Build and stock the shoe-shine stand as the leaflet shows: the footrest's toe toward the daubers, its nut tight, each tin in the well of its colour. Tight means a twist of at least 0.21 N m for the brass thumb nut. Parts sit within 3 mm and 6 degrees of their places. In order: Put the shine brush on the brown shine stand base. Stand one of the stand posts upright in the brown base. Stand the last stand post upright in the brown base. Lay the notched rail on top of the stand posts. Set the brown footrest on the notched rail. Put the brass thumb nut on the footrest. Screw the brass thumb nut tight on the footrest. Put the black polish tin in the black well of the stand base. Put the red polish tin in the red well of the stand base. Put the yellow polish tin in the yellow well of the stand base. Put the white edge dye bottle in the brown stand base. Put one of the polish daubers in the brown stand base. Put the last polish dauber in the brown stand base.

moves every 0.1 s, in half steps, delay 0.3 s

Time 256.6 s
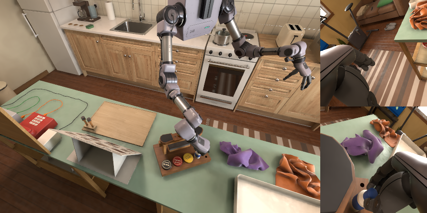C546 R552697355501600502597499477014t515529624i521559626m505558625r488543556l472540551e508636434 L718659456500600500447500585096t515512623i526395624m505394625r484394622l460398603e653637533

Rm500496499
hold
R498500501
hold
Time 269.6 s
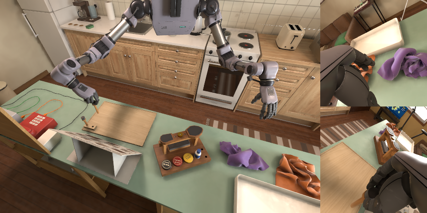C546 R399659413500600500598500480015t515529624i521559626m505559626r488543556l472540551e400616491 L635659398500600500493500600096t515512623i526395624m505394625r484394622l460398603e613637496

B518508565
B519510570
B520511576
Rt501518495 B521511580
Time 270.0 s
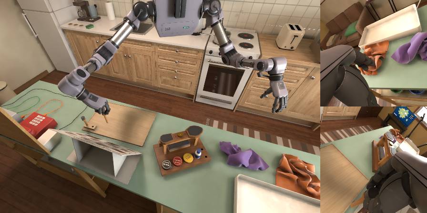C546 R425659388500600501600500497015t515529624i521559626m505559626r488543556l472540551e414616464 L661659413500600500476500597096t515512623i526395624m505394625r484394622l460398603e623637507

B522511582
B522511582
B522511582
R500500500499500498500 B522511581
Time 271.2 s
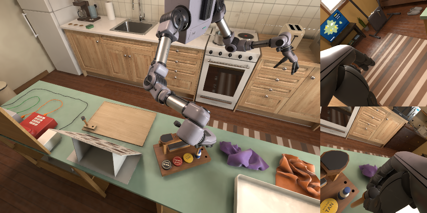C546 R550659343500600501583499556015t515529624i521559626m505559626r488543556l472540551e496616398 L726659502500600500424500565096t515512623i526395624m505394625r484394622l460398603e640637555

hold
hold
hold
R500500500
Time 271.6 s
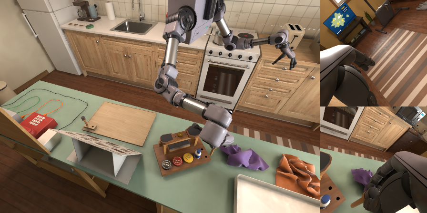C546 R561659343500600500580500560015t515529624i521559626m505559626r488543556l472540551e504616395 L728659511500600500420500561096t515512623i526395624m505394625r484394622l460398603e640637559

hold
Rt503519494
hold
hold
R499514513
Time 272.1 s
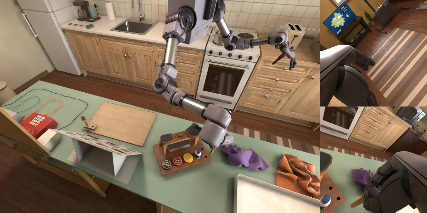C546 R560659343500600500580499560015t515529624i521559626m505559626r488543556l472540551e504616395 L728659510500600500420500561096t515512623i526395624m505394625r484394622l460398603e640637559

R500530527
R499548543
R499556550
R498562556500500500500
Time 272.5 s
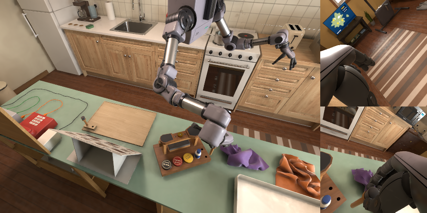C546 R561661345500600500580500560015t515529624i521559626m505559626r488543556l472540551e503616396 L728659510500600500420500561096t515512623i526395624m505394625r484394622l460398603e640637559

R499564557
R500562554
R501554549501500502500
R499544540
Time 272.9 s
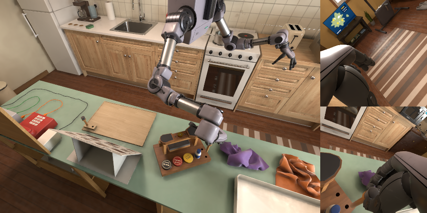C546 R560673355500600500580500560015t515529624i521559626m505559626r488543556l472540551e496621401 L728659510500600500420500561096t515512623i526395624m505394625r484394622l460398603e640637559

R499540533
R498534521
R501528512
R501516504
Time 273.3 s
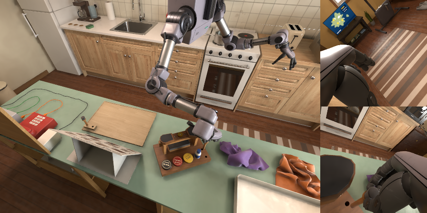C546 R560684365499600501580500560015t515529624i521559626m505559626r488543556l472540551e492626407 L728659511500600500420500561096t515512623i526395624m505394625r484394622l460398603e640637559

hold
R500500500
hold
hold
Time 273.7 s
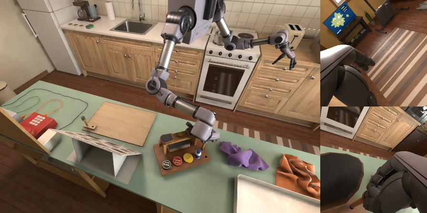C546 R560688367499600501580500560015t515529624i521559626m505559626r488543556l472540551e492629410 L728659510500600500420500561096t515512623i526395624m505394625r484394622l460398603e640637559

hold
R499500498
hold
R499498498
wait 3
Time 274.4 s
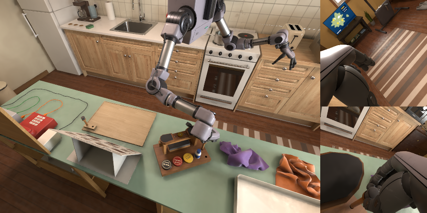C546 R560689367499600501580500560015t515529624i521559626m505559626r488543556l472540551e492629410 L728659510500600500420500561096t515512623i526395624m505394625r484394622l460398603e640637559

R500502500
R500504500
R501506502
R501510502
R500512500
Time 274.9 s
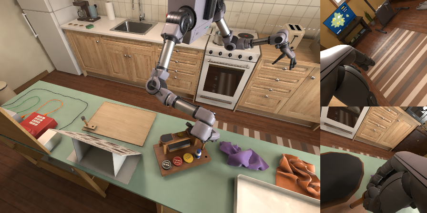C546 R560689367499600501580500560015t515529624i521559626m505559626r488543556l472540551e492629410 L728659510500600500420500561096t515512623i526395624m505394625r484394622l460398603e640637559

R499512498
R499510498
R500510500
R500512500t501518494m500492496
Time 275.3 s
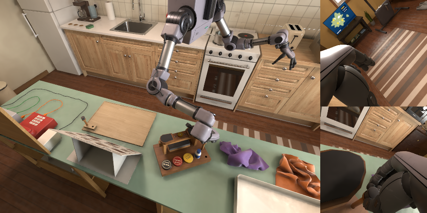C546 R560691367499600501580500560015t515529624i521559626m505559626r488543556l472540551e493630411 L728659510500600500420500561096t515512623i526395624m505394625r484394622l460398603e640637559

R500512500
R500512500
R500512500
R500508500
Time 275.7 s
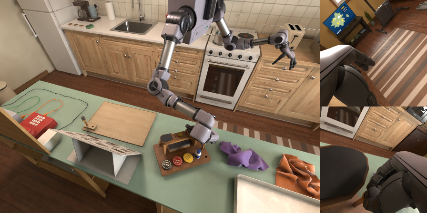C546 R560693367499600501580500560015t515529624i521559626m505559625r488543556l472540551e495631412 L728659510500600500420500561096t515512623i526395624m505394625r484394622l460398603e640637559

R500504500
R498500501
hold
hold
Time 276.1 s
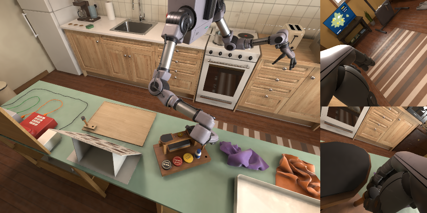C546 R560695367499600501580500560015t515529624i521559626m505559625r488543556l472540551e495632412 L728659510500600500420500561096t515512623i526395624m505394625r484394622l460398603e640637559

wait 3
Rt501511497i500494498m500495498
Rt500502500i500499500m500499500
Rt500499500i500501500m500501500
hold
Ri500501500m500501500
Rt500499500i500501500m500501500
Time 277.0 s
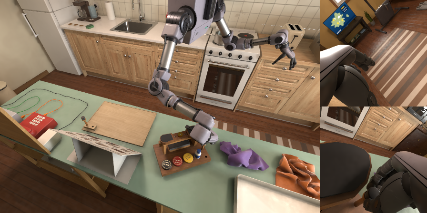C546 R560695367499600501580500560017t514527625i522559626m505560626r488543556l472540551e495632412 L728659510500600500420500561096t515512623i526395624m505394625r484394622l460398603e640637559

Rt500496500i500504500m500504500
Rt500493499i501509499m500509499r500498504l500499503
Rt501496500r500497506l500499504
Rt501499500m500504500r500498507l500499504
R500492500t500502500r500499506l500499505
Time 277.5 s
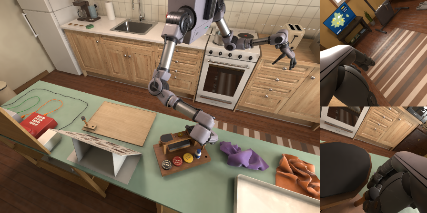C546 R560695367499600501580500560027t514523624i522565626m505565625r488542557l472540552e495632412 L728659510500600500420500561096t515512623i526395624m505394625r484394622l460398603e640637559

R499472498500498500500t500503500
R490452493500494500500r500500502l500499503
R472440478500486500500
R457436464500478500500
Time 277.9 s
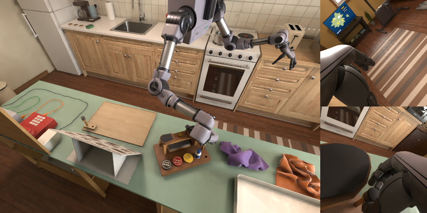C546 R560694367499600501580500560032t515522624i523570625m505569625r489540565l473538557e495632412 L728659511500600500420500561096t515512623i526395624m505394625r484394622l460398603e640637559

R449438458499474498500
R452446461499474498500
R455454466500476500500
R467464472501480502500
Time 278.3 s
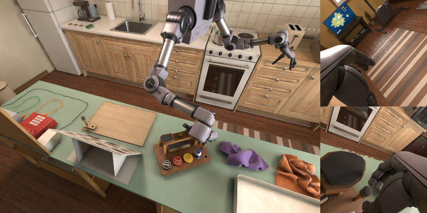C546 R554681362499600500572501569031t515524624i523570625m505569625r489540566l473538559e490624406 L728659510500600500420500561096t515512623i526395624m505394625r484394622l460398603e640637559

R481480484
hold
R498500501500500500500
hold
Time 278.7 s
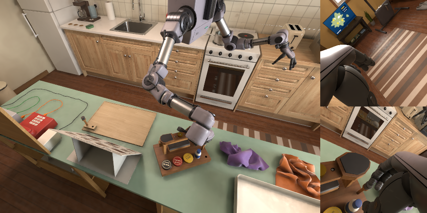C546 R545672355500600500560500580031t515524624i523570625m505569625r489540566l473538559e490616400 L728659510500600500420500561096t515512623i526395624m505394625r484394622l460398603e640637559

hold
B499499498
B495495491
B488488479
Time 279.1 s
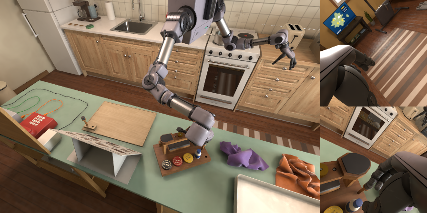C546 R545672355500600500560500580031t515524624i523570625m505569625r489540566l473538559e490616400 L728659510500600500420500561096t515512623i526395624m505394625r484394622l460398603e640637559

B480481466
B473474453
B466469442
B461464434
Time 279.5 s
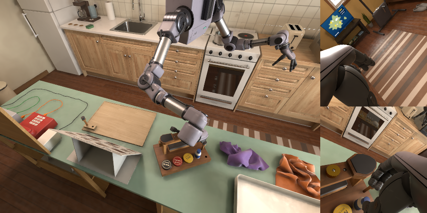C546 R531672355500600500565500576031t515524624i523570625m505569625r489540566l473538559e478616403 L722659500500600500424500565096t515512623i526395624m505394625r484394622l460398603e637637553

B456461427
B454459424
B452458419
B451457418
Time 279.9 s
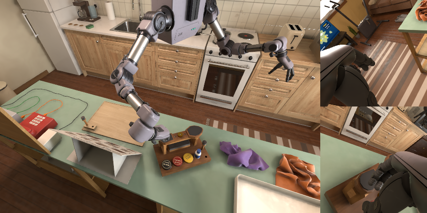C546 R481672359500600500577500563031t515524624i523570625m505569625r489540566l473538559e437616416 L695659467500600500437500578096t515512623i526395624m505394625r484394622l460398603e621637535

B452458420
B456461426
B461464433
R504502499 B465468440
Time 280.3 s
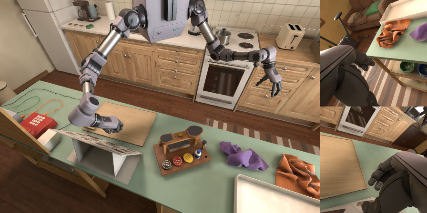C546 R426672375500600500589500546031t515524624i523570625m505569625r489540566l473538559e401616435 L658659437500600500454500589096t515512623i526395624m505394625r484394622l460398603e603637520

B471473450
B477478460
B484485472
B492493486
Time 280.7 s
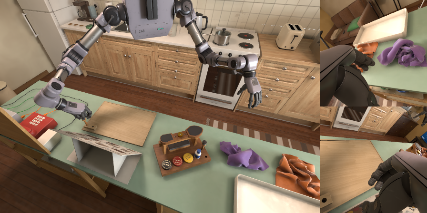C546 R376672401500600500596500527031t515524624i523570625m505569625r489540566l473538559e359616471 L616659415500600500473500596096t515512623i526395624m505394625r484394622l460398603e575637506

hold
hold
hold
hold
